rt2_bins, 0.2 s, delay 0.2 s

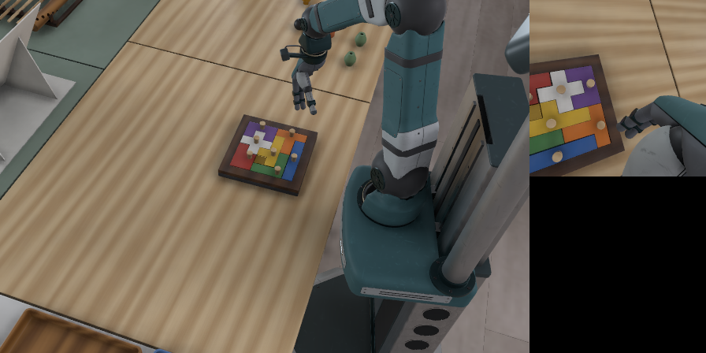R 257 -280 161, -22 56 -80, 29 -74 -60, 96, tips 15 -12 123, 21 102 125, 4 105 125. Base. Camera 297 764 1151, 3 -63 -78, -99 -10 4

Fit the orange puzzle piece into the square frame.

0 128 128 128 128 128 128 0 128 128 128 128 128 128 128 128 128 128 128 128
